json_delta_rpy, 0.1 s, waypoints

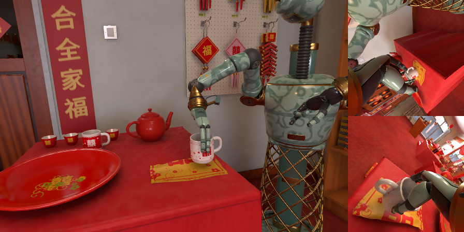R 441 -260 85, 0 0 -100, 87 50 -1, 67, tips 12 -1 105, 18 82 106, 3 76 106. L 388 2 170, 63 -48 -61, 69 70 16, 30, tips 13 -10 105, 13 -69 105, 6 -37 62. Camera 1044 -22 327, -85 -48 -22, -49 87 -3

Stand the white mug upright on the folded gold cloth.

{"right": {"position": {"x": 4.1, "y": 4.4, "z": -26.0}, "rotation": {"roll": 0.1, "pitch": -0.3, "yaw": 0.5}, "grip": 0.64, "thumb": {"thumb_x": 1.7, "thumb_y": 38.1, "thumb_z": -3.0}, "index": {"index_x": -1.5, "index_y": -19.7, "index_z": 2.1}, "middle": {"middle_x": 1.0, "middle_y": -19.9, "middle_z": -4.2}}, "left": {"position": {"x": 0.3, "y": -1.3, "z": -0.2}, "rotation": {"roll": 0.3, "pitch": 0.3, "yaw": 0.1}, "grip": 0.39, "thumb": {"thumb_x": 0.3, "thumb_y": 1.0, "thumb_z": -0.2}, "index": {"index_x": -0.3, "index_y": -0.2, "index_z": 0.1}, "middle": {"middle_x": 0.0, "middle_y": 0.0, "middle_z": 0.1}}}
